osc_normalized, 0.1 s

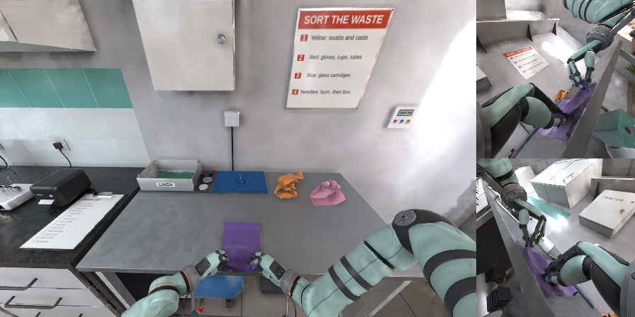R 402 -45 23, 47 48 -74, 52 53 68, 0, tips 12 32 106, 21 41 105, 3 40 106. L 404 53 26, 47 -49 -73, -51 53 -68, 0, tips 12 -32 105, 15 -42 105, 3 -40 106. Base. Head 1 27. Camera 108 3 600, 87 2 -50, 2 -100 0

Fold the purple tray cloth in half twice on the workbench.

[-0.009, -0.001, 0.009, 0.000, 0.000, 0.000, 1.00, -0.003, -0.038, 0.008, 0.000, 0.028, 0.006, -0.002, 0.031, 0.007, -0.007, 0.001, 0.009, 0.000, 0.000, 0.000, 1.00, -0.002, 0.038, 0.006, -0.002, -0.030, 0.004, 0.000, -0.024, 0.002, 0.000, 0.000, 0.000, 0.000, 0.000]
